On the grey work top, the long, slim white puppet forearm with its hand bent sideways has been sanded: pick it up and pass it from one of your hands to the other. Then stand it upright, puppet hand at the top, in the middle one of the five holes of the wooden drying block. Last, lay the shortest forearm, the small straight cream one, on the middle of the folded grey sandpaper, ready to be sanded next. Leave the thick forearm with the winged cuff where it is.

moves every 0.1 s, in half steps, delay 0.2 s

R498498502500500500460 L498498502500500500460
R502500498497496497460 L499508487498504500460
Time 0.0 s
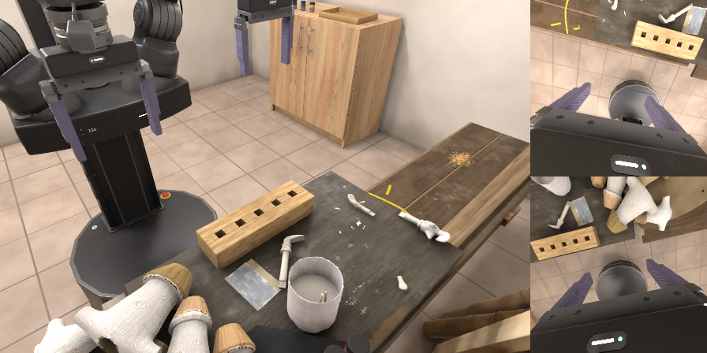C537 R445566362500600500422500437110e372481401 L504562438500600500422500437110e456475505

R507500495492490492460 L501524467496510499460
R514500493487484487500 L506544446496518499500
R519500490483478484500 L512558429495522497500
R521500490481476483500 L514564419493524496460
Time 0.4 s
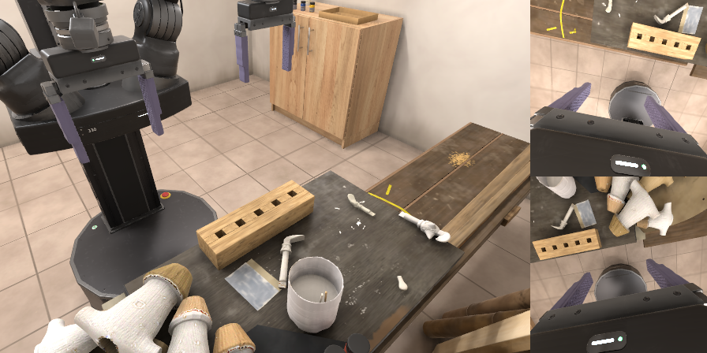C537 R447566361506600494427500432110e370479402 L505568431500600498417499444101e460476500

R521498490481476483500 L515562415491526496460
R523498491480474481500 L517562416491526496460
R523498491480474481460 L515564415492526498466
R521498490482476482460 L513562415492526498500
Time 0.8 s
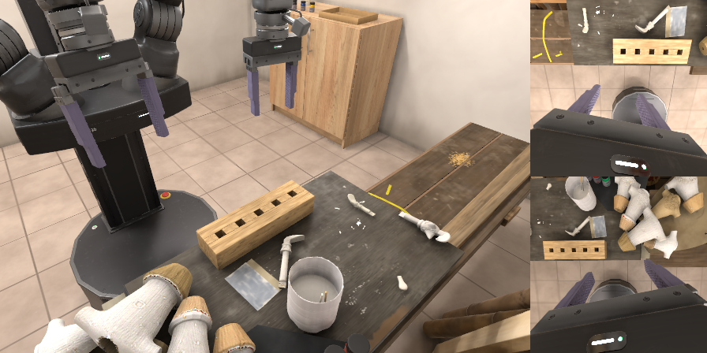C537 R453567358521596482441498419093e364477404 L508583412501600494408498460065e469482485

R521500490482476482460 L509560416491526496500
R520498492480476481460 L507558415491526496500
R520498492480476481468 L505558413491526496500
R520496492481474483500 L508558410491526496500
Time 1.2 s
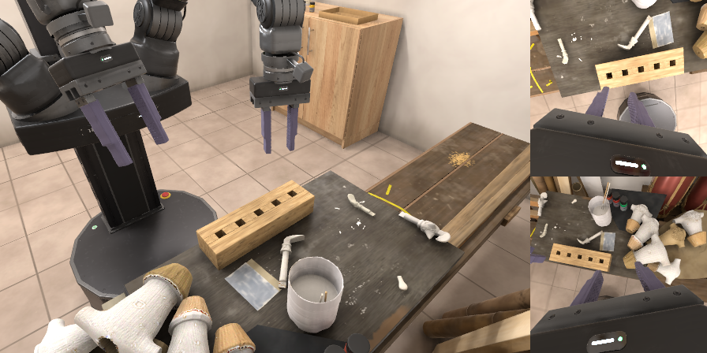C537 R457567356536590475455493411062e360476405 L511595396500599489403498477040e476490474

R522496493481474483500 L511558406490526498500
R522494493482476482500 L514560409490526498500
R520494492482476482500 L515562415491526496500
R517494496483478484500 L511552431493522496500
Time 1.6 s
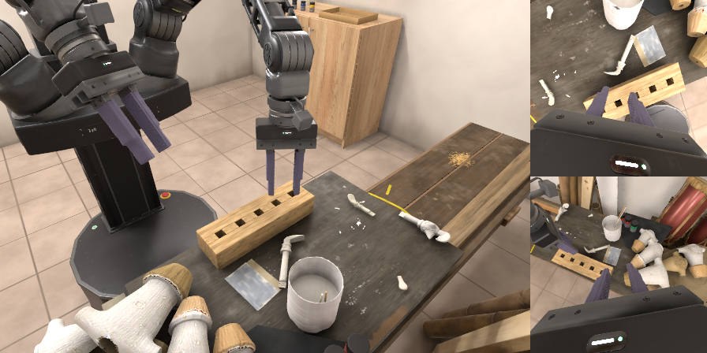C537 R463566354554579471474483405034e356476405 L513610373498599483400498500040e482510456

R515496497487484487500 L507540448495516497500
R508498500492490492500 L505522468495510497500
hold
L500498500
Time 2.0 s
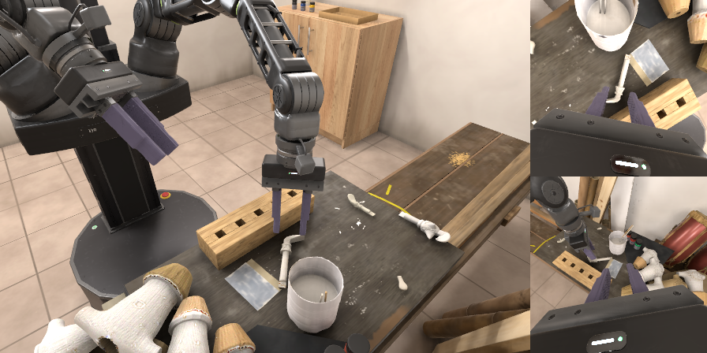C537 R466566353565570471483476404034e355476404 L515619362497598480401499512040e483523448

hold
hold
hold
hold
L500496502
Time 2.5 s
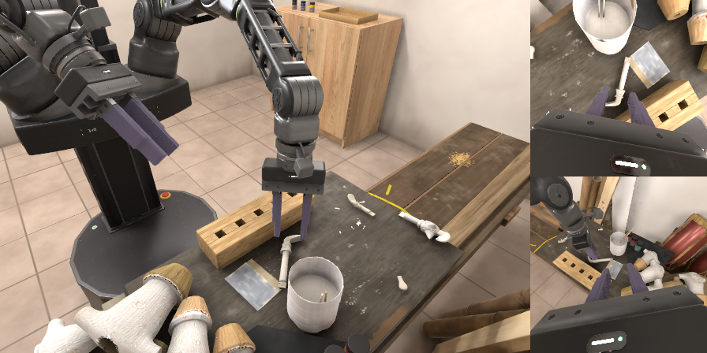C537 R466566353565570471484475404034e354476403 L515620361498598479401500513040e482524447

hold
hold
L498502502
L495522505
L490544506
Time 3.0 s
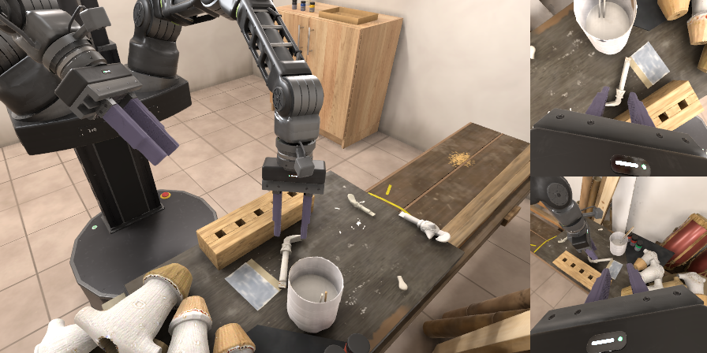C537 R466566353565570471484475404034e354476403 L515620361498598479401500513040e483524447

L490550506500500502500
L493544505
L496538501
L496532501
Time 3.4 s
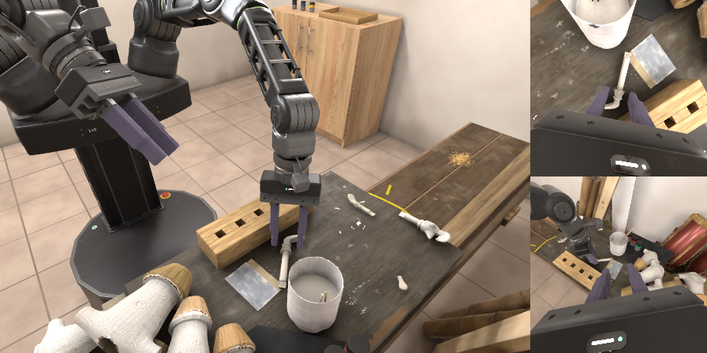C537 R466566353565570471484475404034e354476403 L514629362497598479401499513040e483527447

L496518501
L498504502
hold
R500498502 L498502502500500500473
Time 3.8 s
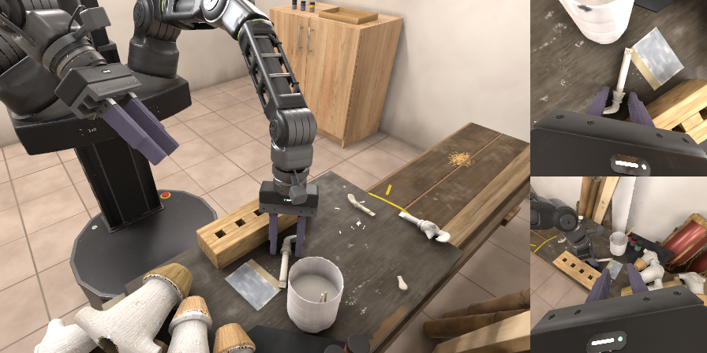C537 R466566353565570471484475404034e354476403 L513634362497598479401500513040e483531446

hold
hold
R498498502
L498502502
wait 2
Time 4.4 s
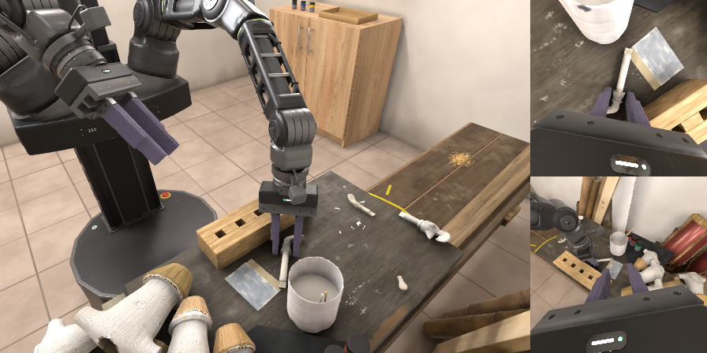C537 R466566353565570471484475404034e354476403 L513634362497598479401500513026e483530445

hold
hold
hold
R509498504495494495500 L496474501501494506500
R521500505488488489500 L494444501499488512500
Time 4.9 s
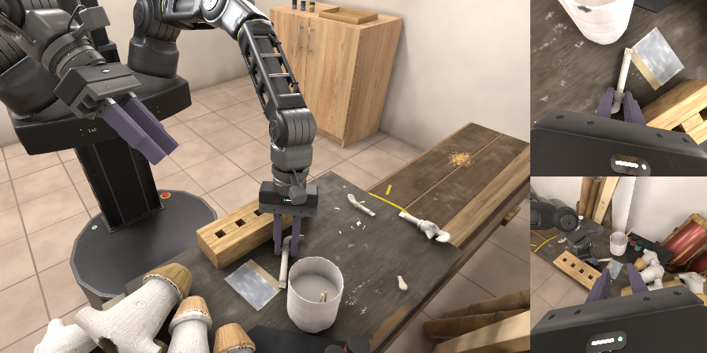C537 R466566353565570471484475404034e354476403 L513634362497598479401500513021e483531445

R527500506483482484500 L493420503498482520500
R533500509482478482500 L492414510498476526500
R537500508480476479500 L495422513498474528500
R539500509478476479500 L499434514498476528500
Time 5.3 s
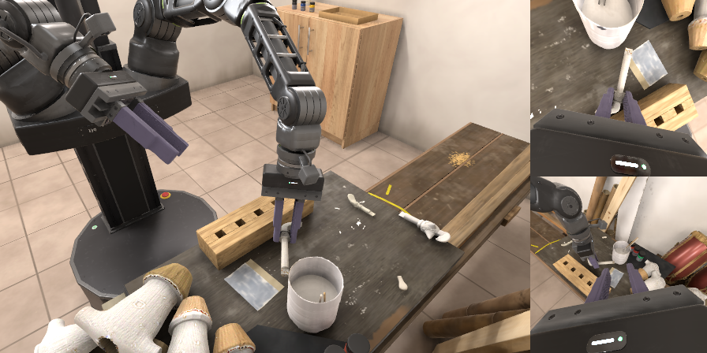C537 R472566354576559473493466406034e357478401 L512619363487596477401486499021e485525449

R537500508480476479500 L501444515498476528500
R535500510480476479500 L497448514498474528500
R533500509480478479500 L497448512498474526500
R535500510478478479500 L499448512498474526500
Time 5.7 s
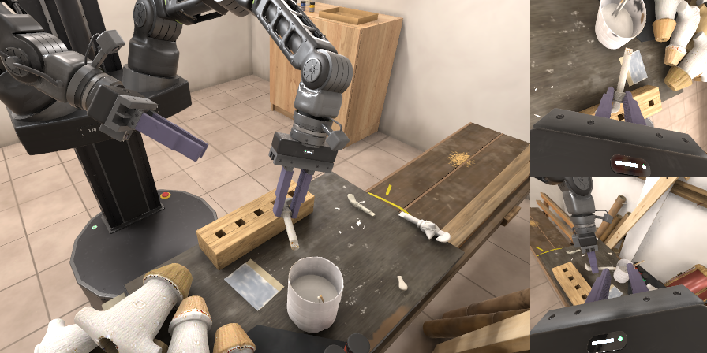C537 R481566355588543480504452413034e362482394 L512607365472591471408466481021e488522455

R535500510478476479500 L502448511498474528500
R533500507480476479500 L502446511496474528500
R531500509480476479500 L498446510496476528500
R530500511480476479500 L495444511498476526500
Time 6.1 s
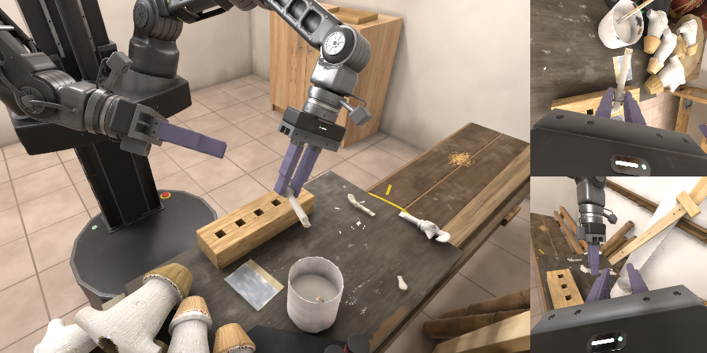C537 R489567357596526492510437423034e369489387 L513595367461584462423448464021e491520461

R530500511480476479500 L495446511498474526500
R528500510480478479500 L498448510498474528500
R530500513480478479500 L502448509498476528500
R534500514480476479500 L504446509496476526500
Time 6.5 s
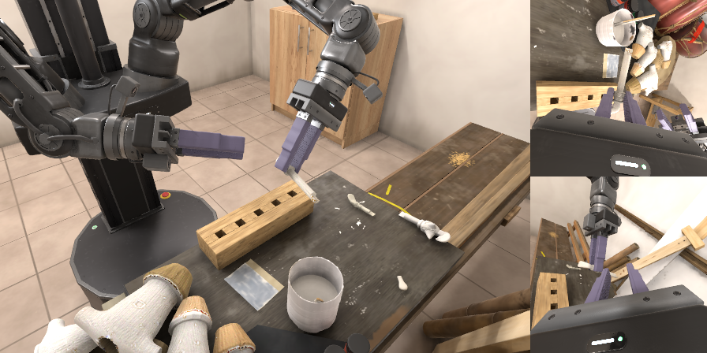C537 R496567359599510507512424436034e376498380 L512583369453574452444433452021e493516467

R532502511480476479500 L500444508496474526500
R530502511480478479500 L500446508498476526500
R528502510480478479500 L500454508499480522500
R528502512480478479500 L499466506498486516500
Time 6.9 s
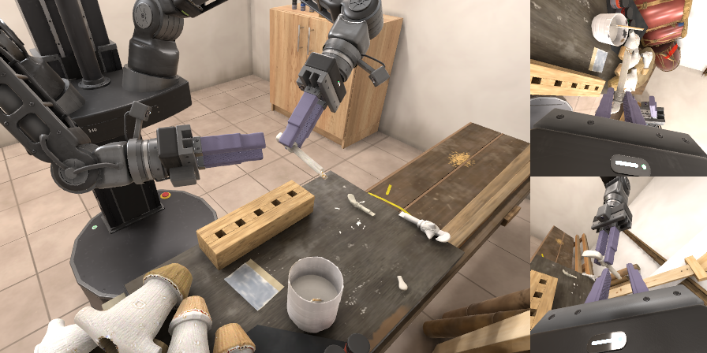C537 R503568362597499522511415449034e383508376 L513573371450565442465424445021e494513473

R523504509483482484500 L499482504498492510500
R517502508488486489500
R507500506494494492500
L496498501
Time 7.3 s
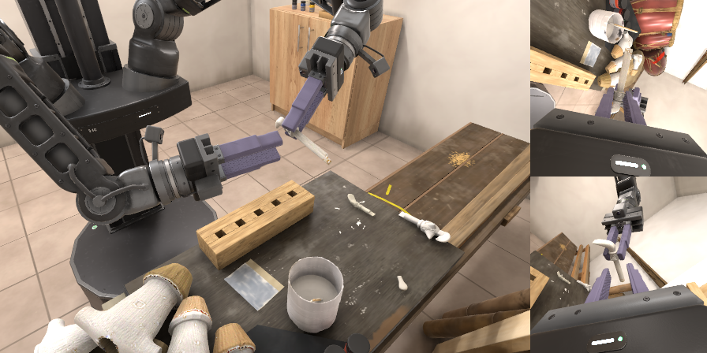C537 R510569364591490539505407463034e392523374 L514567372449558437479420443021e494511477

hold
hold
hold
hold
R498496500
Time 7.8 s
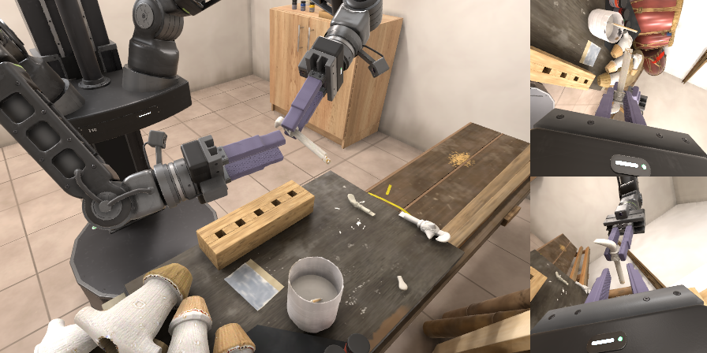C537 R510569364591489539504407464034e392524374 L513567372449558437479420443021e494511478

L496498501
hold
hold
R512498509502498500500
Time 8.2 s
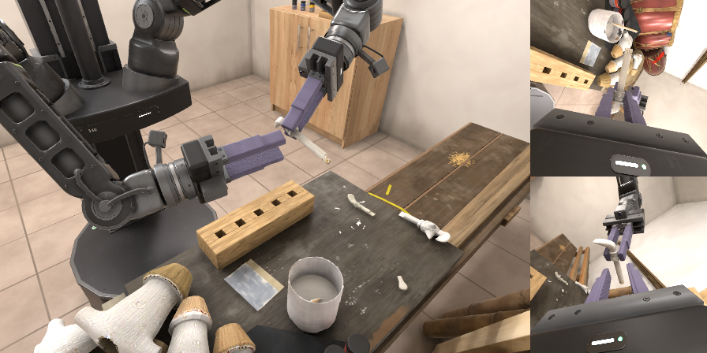C537 R510569364591489539504407464034e392524374 L513567372449558437479420443021e494510478

R529498519
R534498520502498500500
R533496518
R533494518
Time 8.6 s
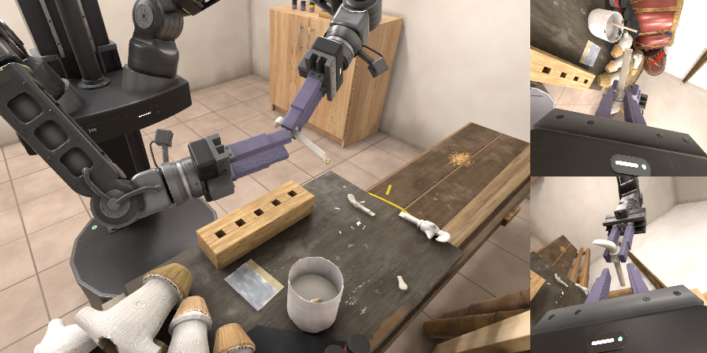C537 R515569367591488540505407463034e395526375 L513567372449558437479420443021e494510478

R532492520500500500474
R518496512
R505496505
hold
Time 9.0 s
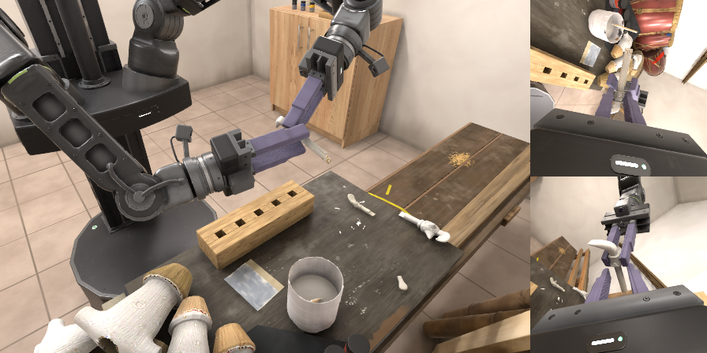C537 R521568369591488541505407463034e399528377 L513567372449558437479420443021e494510478

hold
hold
L497494497498500500500
hold
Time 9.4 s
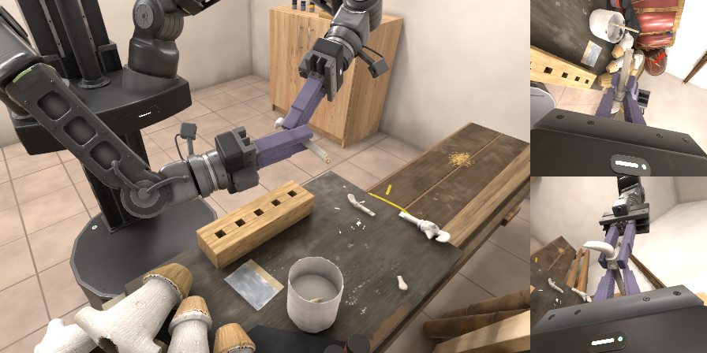C537 R522568369591488541505407463017e399528377 L513568372449559438479421443021e494510477

hold
hold
hold
hold
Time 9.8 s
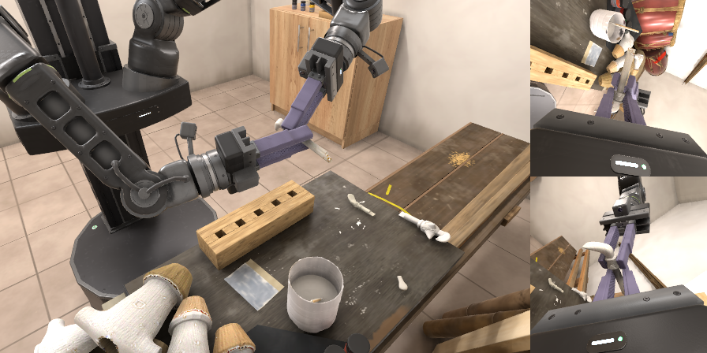C537 R522568369591489541505407463017e399528377 L513568372449559438478421443021e494510477

hold
hold
hold
hold
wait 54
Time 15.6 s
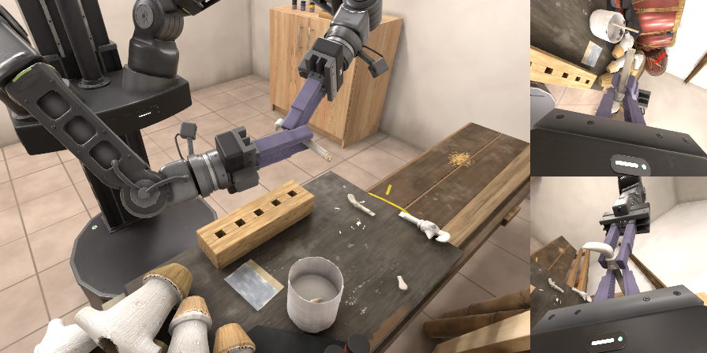C537 R522568369591489541505407463012e399528377 L513567372449559437479421443021e494510478

hold
R497498503500500498495
hold
hold
hold
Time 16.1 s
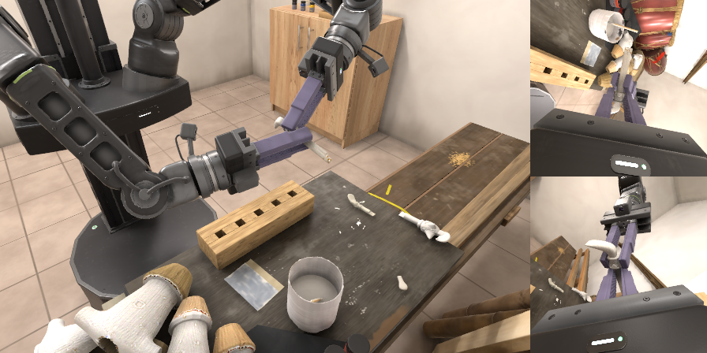C537 R522568369591488540504407463012e399528377 L513567372449559437479421443021e494510478

hold
L497498497500500500518
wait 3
R497498503 L496496499
hold
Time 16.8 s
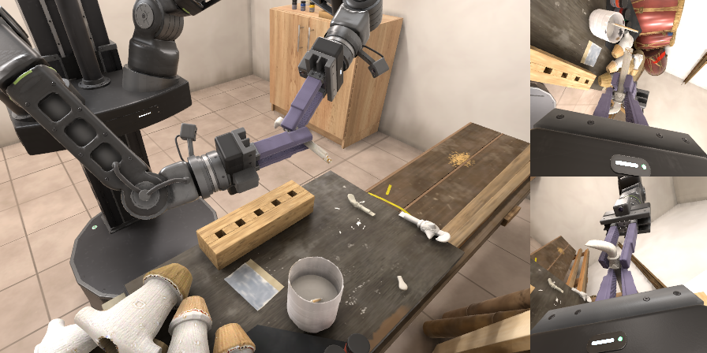C537 R522568370591488540504407463012e399529377 L513567372448559438479421443036e494510477

L501492506
L512478521
R496500499502500502500 L527476535501500496492
R493506496509502506500 L548498542507502485500
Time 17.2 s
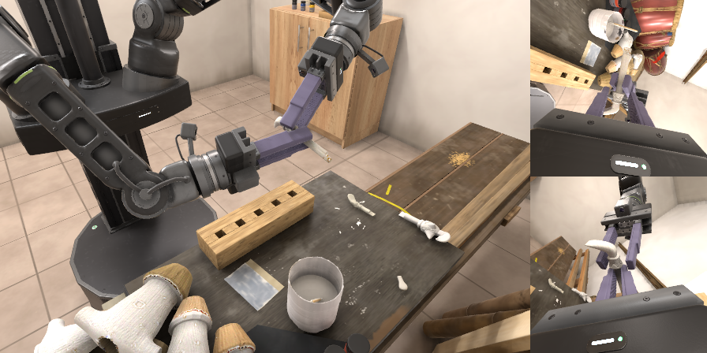C537 R522568370591488540504407463012e399528377 L514566373449559438479421443039e493510478

R489512495518506512500 L557530539512506476500
R485516493523508515500 L555558529514506472500
R485520493527510518500 L554574522517506469500
R483522492528510521500 L552576516518506467500
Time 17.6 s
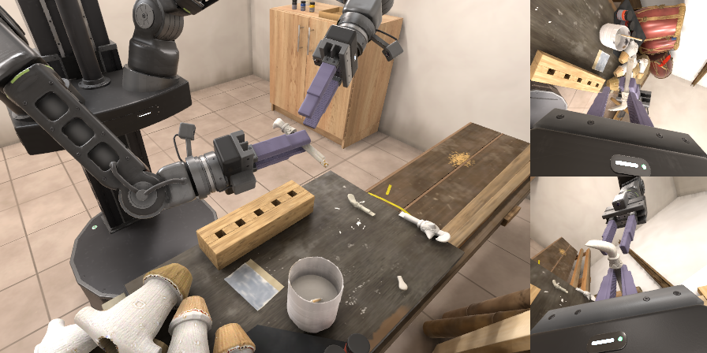C537 R520570369593490537509412454012e397526377 L525569381455568442467427439031e494512477

R481522494528510521500 L550574513518506467500
R481524494529510519500 L552572516518506467500
R481524494529510519500 L554572516516504467500
R481524494528510521500 L555572519516506467500
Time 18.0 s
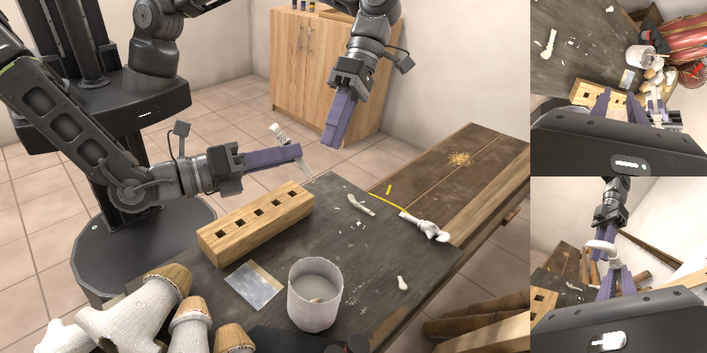C537 R517576367596498528517426435012e394521376 L537586385471584455449446433031e494516471

R480524496528510521500 L555570521518506465500
R480524496530510521500 L554572516518504465500
R481524494528510521500 L554572516516504467500
R481524494528510521500 L551572518516506467500
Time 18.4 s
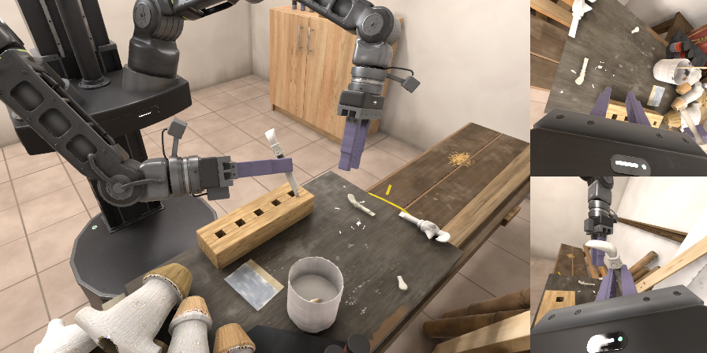C537 R513582366598507521521446419012e391516376 L550602389491594467435469430031e494520466

R481522494529510519500 L547568517515506469500
R481522494529510519500 L538552513512504474500
R482526496528510521500 L527534508508502481500
R482530496528510521500 L511516505505502489500
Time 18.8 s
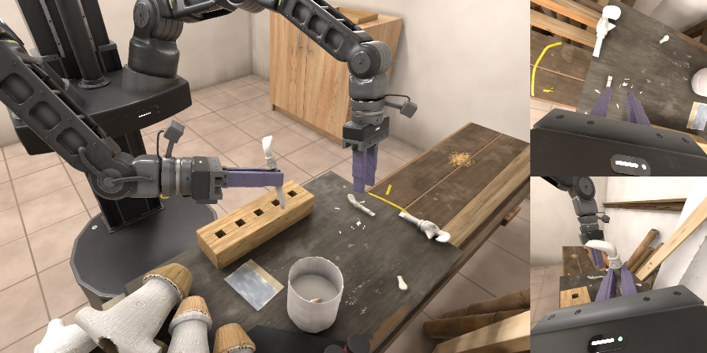C537 R510586364597517516521466408012e389514376 L560617392509597477428491431031e493525462

R482538496527508518500
R486550497521506515500
R492556500514506509500
R495550503509504506500
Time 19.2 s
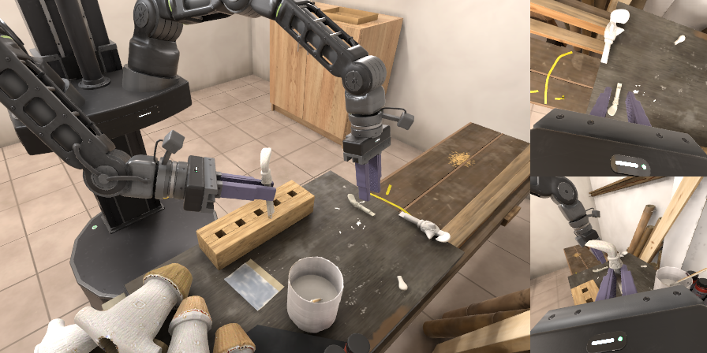C537 R506595363595529514517492402012e389514376 L564621393518597481427500432031e493526460

R496536501507502506500
R496518499
hold
hold
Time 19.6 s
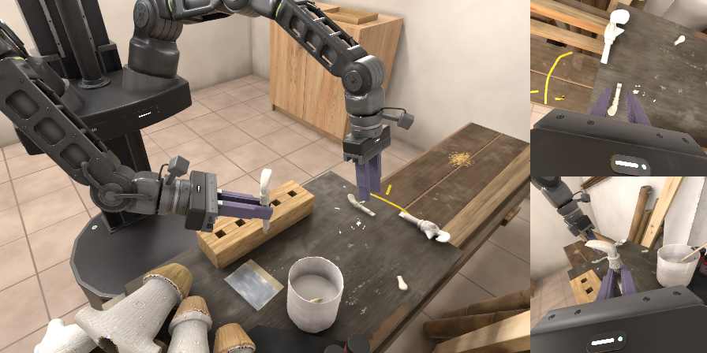C537 R505605363593533514515500401012e390518375 L564622393518596481427500432031e493526460

R491492521
R486488542
R487488557
R488492563
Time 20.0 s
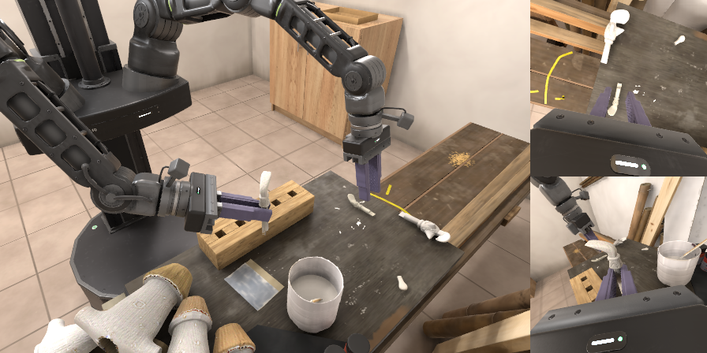C537 R504605366593533514515500401012e389516375 L564622393518597481427500432031e493526460

R489494559500500498500
R488496546
R490498524
hold
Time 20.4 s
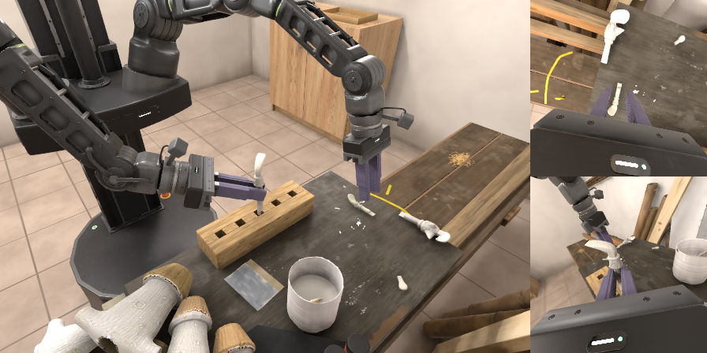C537 R502604378594533513514500401012e389512378 L564621393518597481427500432031e493526460

hold
hold
R500510502 L498520500
R499520504 L497540497
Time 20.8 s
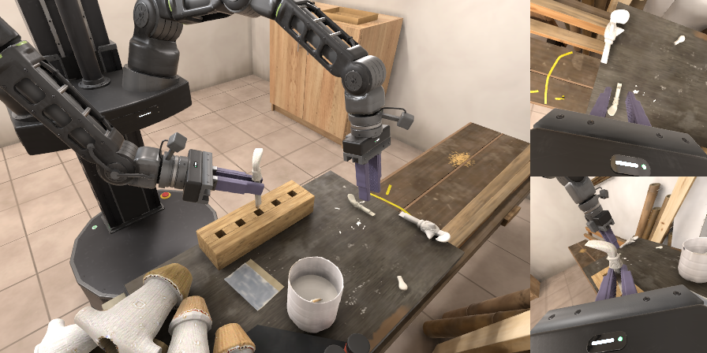C537 R501604380594533514514500401012e389512378 L564622393518597481427500432031e493526460

R500522502 L498542498
R500520500498500500500 L500534498
R500524500 L498534498
R498528500 L498532500
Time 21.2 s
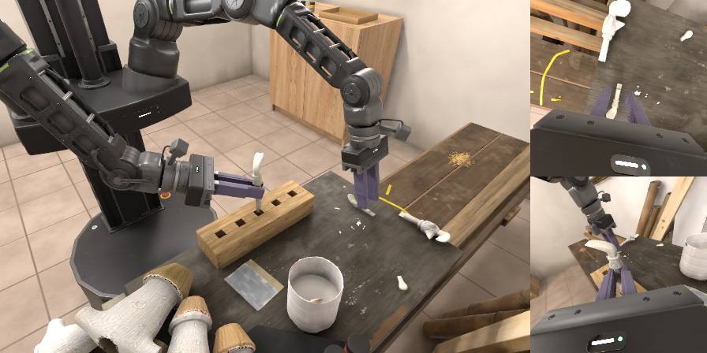C537 R502608380594533514515500401012e391516377 L564629392518597481427500432031e493532458

R498530500 L500518500
R498540500
R496546501
R495538503
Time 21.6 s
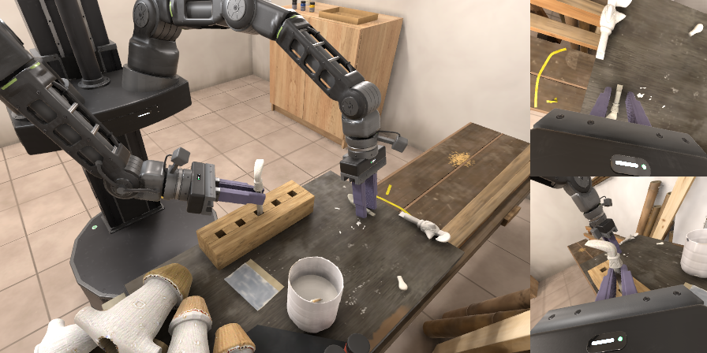C537 R502612380594530514515499401012e393520376 L564634392518596481427500432032e493536457

R497530503 L500506500500498500468
hold
R497520503 L498506500500500500500
hold
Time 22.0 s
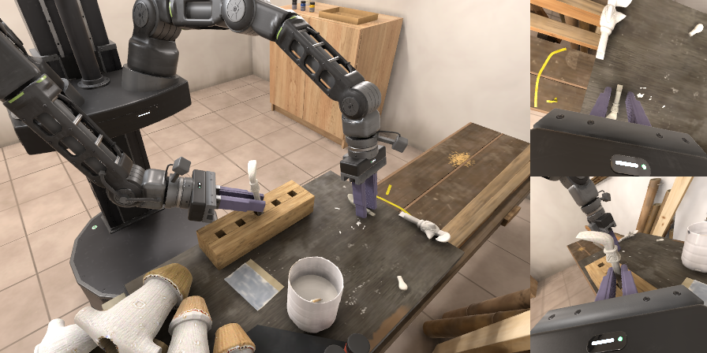C537 R502616380594530514515499401012e394523375 L564634392518597481427500431031e493536457

hold
L498506502
hold
hold
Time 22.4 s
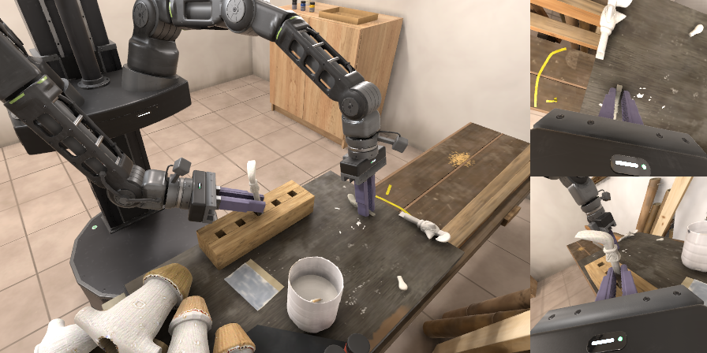C537 R502616380594530514514499401012e394523375 L564634392518597481427500431010e493536457

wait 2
R498508502499500504500
R498500500
R500498500497500514500
R500500502497500522500
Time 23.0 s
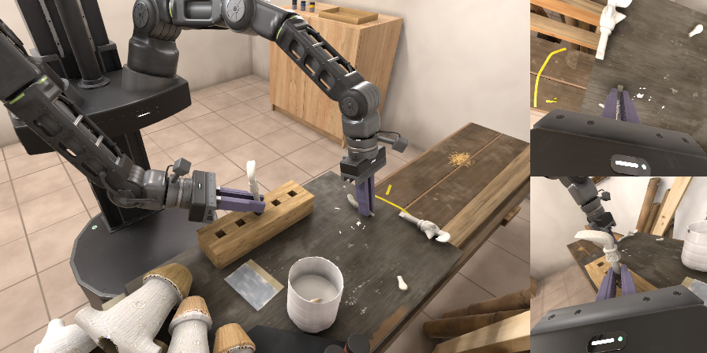C537 R502616380594531514515499401012e393523375 L564634392518597481427500431009e493536457

R498498502497500524500
R498496500497500524500
R498498500498500516500
hold
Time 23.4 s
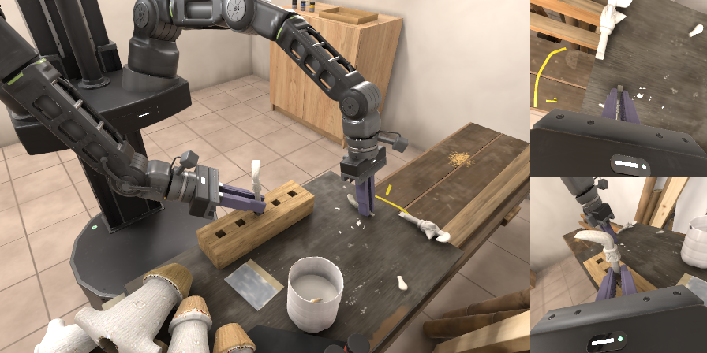C537 R502616380588545513515499401012e394515379 L564634392518597481427500431009e493536457

hold
R498502500
R498508500
R498512500
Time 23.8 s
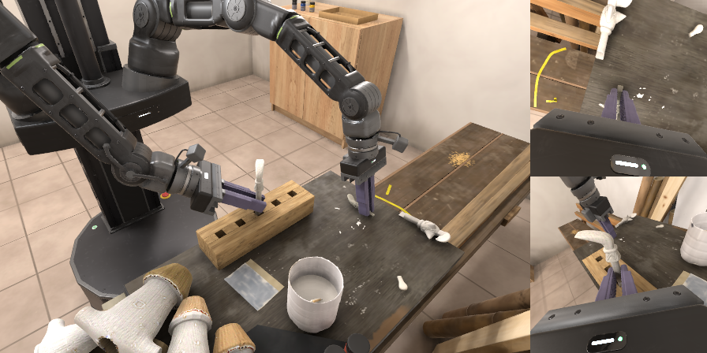C537 R502616380586549513515500401012e394514379 L564634392518597481427500431009e493536457

R498512500
R498508502
hold
hold
